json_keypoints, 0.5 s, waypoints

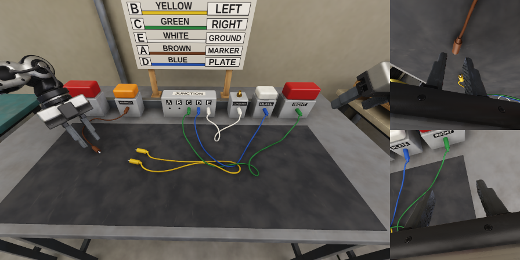R 449 -384 172, 50 -1 -86, -2 -100 0, 66. L 446 313 46, -30 -40 -87, 80 -60 0, 27. Base. Head 0 43. Camera 123 0 387, 73 0 -68, 0 -100 0
{"right": {"points": [388.4, -382.3, 275.7, 450.0, -341.1, 172.0, 447.9, -426.6, 172.1]}, "left": {"points": [481.8, 361.1, 149.5, 465.0, 298.8, 45.7, 427.7, 326.7, 45.5]}, "base": [0.0, 0.0, 0.000], "head": [0.001, 0.749]}

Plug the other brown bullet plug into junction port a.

{"right": {"points": [388.4, -382.3, 275.7, 450.0, -341.2, 172.1, 447.9, -426.7, 172.2]}, "left": {"points": [480.1, 361.3, 120.8, 464.3, 299.2, 16.7, 426.1, 325.9, 17.0]}, "base": [-0.1, 0.0, 0.000]}
